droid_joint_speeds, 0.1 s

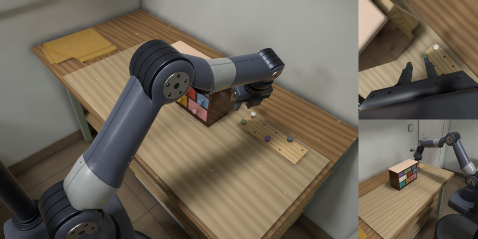R joints -4 47 57 18 69 -74, 651 103 123, 11 30 -95, 95 -31 2, 34. Torso joints 398. Base. Camera 116 -354 747, 37 59 -72, 85 -52 1

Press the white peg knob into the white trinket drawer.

[0.01, 0.76, -1.04, -0.02, 0.27, 0.11, 0.69, 0.000, 0.000, 0.000, 0.00]
